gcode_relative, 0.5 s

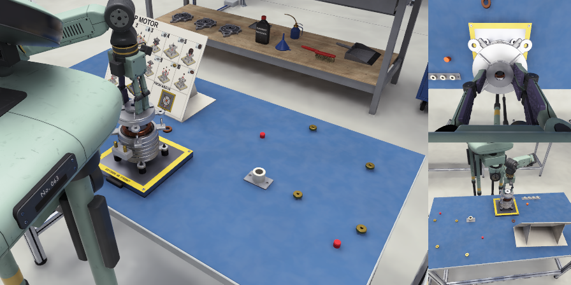R 524 -10 216, 0 0 -100, -30 -95 0, 50. Base. Camera -305 -509 796, 76 25 -61, 31 -95 0

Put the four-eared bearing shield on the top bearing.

G91 G1 X0.1 Y-0.1 Z-4.7 A0.0 B0.0 C0.0 S40.4
